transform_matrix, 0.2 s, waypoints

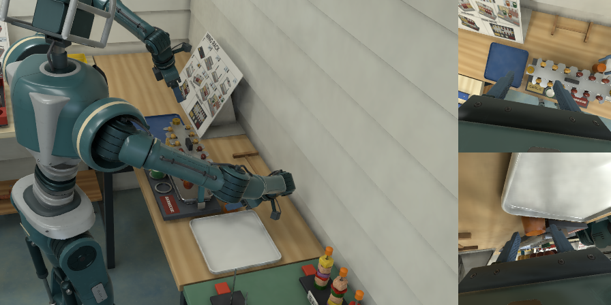R 485 -224 40, -26 69 -68, -94 -35 1, 60. L 464 95 304, 39 6 -92, -28 -94 -18, 80. Base. Camera -539 -1258 1209, 57 60 -56, 77 -64 9
right matrix: 0.228 -0.938 -0.260 0.485 -0.639 -0.346 0.687 -0.224 -0.735 0.010 -0.678 0.040; gripper: 0.060
left matrix: 0.874 -0.284 0.394 0.464 -0.333 -0.941 0.059 0.095 0.354 -0.183 -0.917 0.304; gripper: 0.080
base: 0.000 0.000 0.000

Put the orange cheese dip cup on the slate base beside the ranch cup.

right matrix: 0.227 -0.938 -0.260 0.480 -0.639 -0.346 0.687 -0.211 -0.735 0.010 -0.678 0.028; gripper: 0.043
